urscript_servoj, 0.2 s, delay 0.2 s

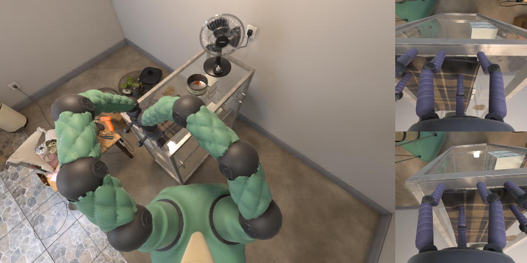R joints -36 62 26 68 -29 39 78, 463 193 14, 2 -3 -100, 29 96 -2, 69. L joints 15 38 29 78 -34 33 -3, 553 276 15, 2 -3 -100, 29 96 -2, 68. Torso joints 442. Camera 39 -2 925, 46 -4 -89, -7 -100 0
servoj([-0.6361, 1.0870, 0.4514, 1.1910, -0.5086, 0.6863, 1.3644]) # right
rq_move(84) # right
servoj([0.2587, 0.6703, 0.5139, 1.3578, -0.5964, 0.5676, -0.0503]) # left
rq_move(84) # left
set_torso([0.442])

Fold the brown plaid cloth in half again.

servoj([-0.7903, 1.1469, 0.5002, 1.1282, -0.7470, 0.7835, 1.6722]) # right
rq_move(98) # right
servoj([0.4209, 0.5995, 0.4973, 1.5392, -0.2685, 0.2785, -0.4744]) # left
rq_move(97) # left
